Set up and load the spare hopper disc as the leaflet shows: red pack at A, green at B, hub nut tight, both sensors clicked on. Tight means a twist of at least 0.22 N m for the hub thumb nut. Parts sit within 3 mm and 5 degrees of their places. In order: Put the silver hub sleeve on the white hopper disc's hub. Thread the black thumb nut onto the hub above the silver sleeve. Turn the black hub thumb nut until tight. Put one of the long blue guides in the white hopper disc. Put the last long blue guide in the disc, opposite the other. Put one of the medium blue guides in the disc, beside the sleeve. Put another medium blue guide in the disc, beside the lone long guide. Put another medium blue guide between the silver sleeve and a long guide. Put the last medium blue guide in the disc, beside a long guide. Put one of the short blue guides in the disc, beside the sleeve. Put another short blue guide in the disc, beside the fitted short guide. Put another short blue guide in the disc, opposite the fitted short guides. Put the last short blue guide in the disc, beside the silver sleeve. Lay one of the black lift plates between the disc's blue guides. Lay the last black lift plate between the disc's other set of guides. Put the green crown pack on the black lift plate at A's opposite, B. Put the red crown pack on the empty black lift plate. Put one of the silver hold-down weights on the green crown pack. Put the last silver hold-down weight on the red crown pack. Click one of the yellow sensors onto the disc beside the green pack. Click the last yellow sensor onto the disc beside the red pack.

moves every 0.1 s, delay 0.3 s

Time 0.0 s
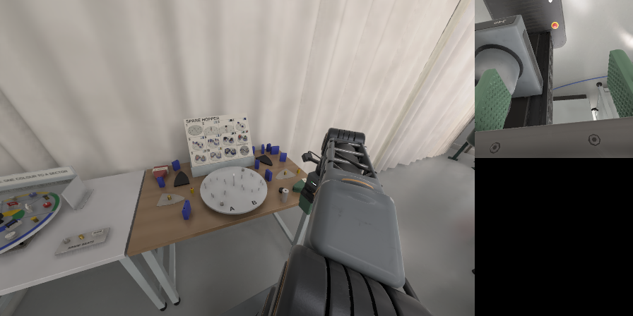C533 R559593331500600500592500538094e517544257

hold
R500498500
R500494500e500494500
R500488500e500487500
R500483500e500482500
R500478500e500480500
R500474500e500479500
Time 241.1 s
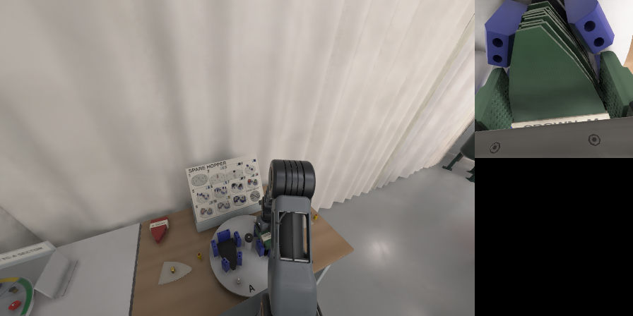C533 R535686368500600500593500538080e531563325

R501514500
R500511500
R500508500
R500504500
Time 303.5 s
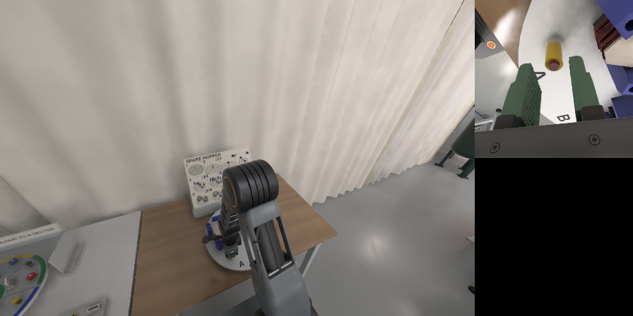C533 R491684344500600500480500598030e505558314

R472472476499500500540
R476477479499500500540
R481481483499500500532
R486487488
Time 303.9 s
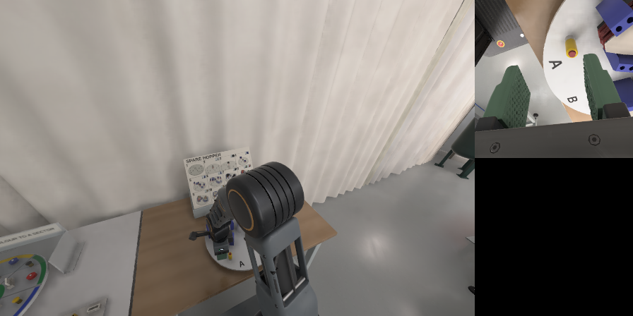C533 R481666336500600500479500598058e509548296

R491491492
R495495496500500501500
hold
hold
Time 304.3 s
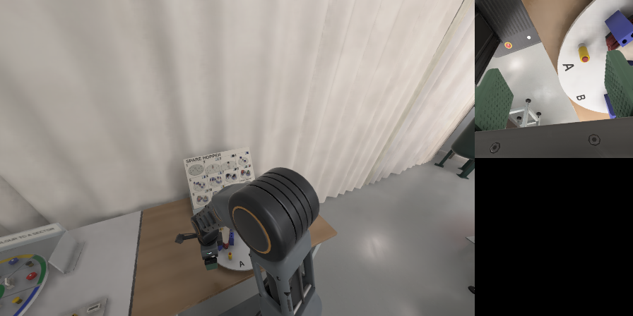C533 R473659329500600500479500598093e511545288

hold
hold
hold
hold
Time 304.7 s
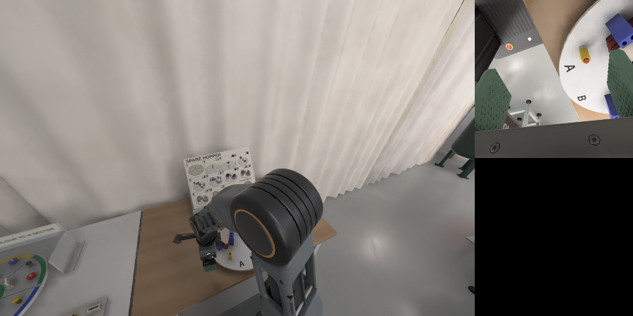C533 R473658328499600500479500598094e512545286

hold
hold
hold
hold
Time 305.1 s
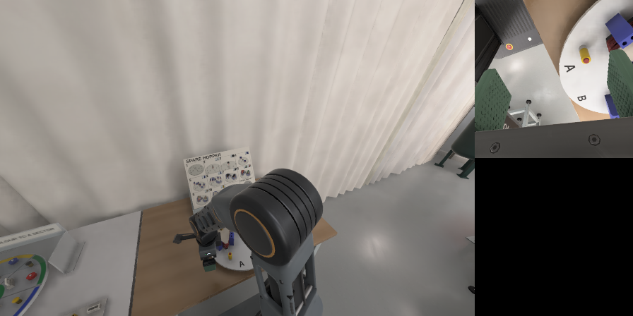C533 R473658328499600500479500598094e512545287

hold
hold
hold
hold
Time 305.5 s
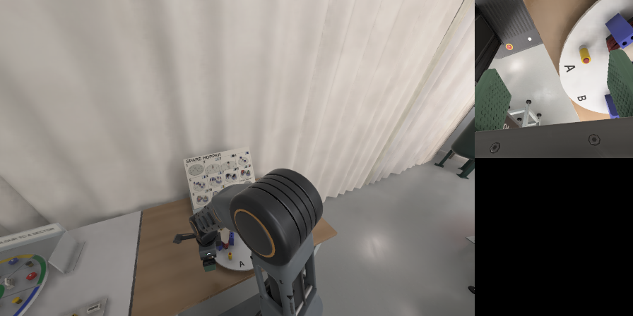C533 R473658328499600500479500598094e512545287

done
